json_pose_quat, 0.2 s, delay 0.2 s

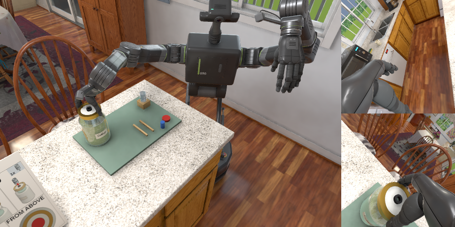R 570 -505 183, 0 -1 -100, -36 -93 1, 86, tips 11 -4 125, 25 98 126, 7 98 125, -10 42 56, -22 41 51. L 542 189 377, 0 0 -100, -100 0 0, 96, tips 15 12 123, 21 -106 124, 4 -106 125, -13 -107 122, -28 -104 102. Base. Camera 1244 -86 832, -73 -9 -68, -12 99 0
{"right": {"position": [0.570, -0.505, 0.183], "rotation": [0.004, 0.984, -0.180, 0.001], "gripper": 0.086, "thumb": [0.011, -0.004, 0.125], "index": [0.025, 0.098, 0.126], "middle": [0.007, 0.098, 0.125], "ring": [-0.010, 0.042, 0.056], "little": [-0.022, 0.041, 0.051]}, "left": {"position": [0.542, 0.189, 0.377], "rotation": [0.001, 0.707, -0.707, -0.001], "gripper": 0.096, "thumb": [0.015, 0.012, 0.123], "index": [0.021, -0.106, 0.124], "middle": [0.004, -0.106, 0.125], "ring": [-0.013, -0.107, 0.122], "little": [-0.028, -0.104, 0.102]}, "base": [0.000, 0.000, 0.000]}

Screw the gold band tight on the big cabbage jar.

{"right": {"position": [0.570, -0.506, 0.183], "rotation": [0.003, 0.986, -0.165, 0.002], "gripper": 0.072, "thumb": [0.021, 0.023, 0.126], "index": [0.023, 0.084, 0.127], "middle": [0.006, 0.084, 0.125], "ring": [-0.010, 0.043, 0.056], "little": [-0.022, 0.042, 0.050]}}
